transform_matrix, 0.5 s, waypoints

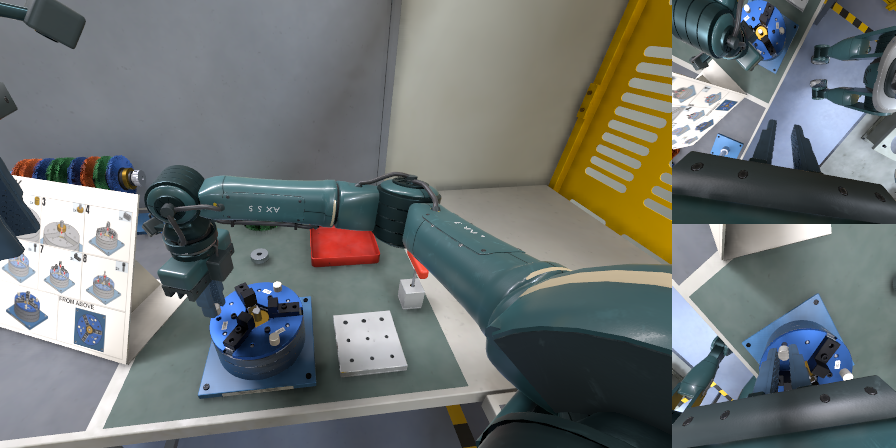R 498 -99 115, 0 1 -100, 63 -77 0, 15. L 398 31 379, 0 0 -100, -96 27 0, 22. Base. Head -37 34. Camera 100 -53 515, 66 -50 -57, -60 -80 0
right matrix: 0.773 0.635 0.003 0.498 0.635 -0.773 0.005 -0.099 0.006 -0.002 -1.000 0.115; gripper: 0.015
left matrix: -0.267 -0.964 0.003 0.398 -0.964 0.267 0.000 0.031 -0.001 -0.003 -1.000 0.379; gripper: 0.022
base: 0.000 0.000 0.000
head: -0.648 0.602

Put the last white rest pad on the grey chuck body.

right matrix: 0.773 0.635 0.003 0.498 0.635 -0.773 0.005 -0.101 0.006 -0.002 -1.000 0.104; gripper: 0.000
left matrix: -0.267 -0.964 0.003 0.399 -0.964 0.267 0.000 0.031 -0.001 -0.003 -1.000 0.379
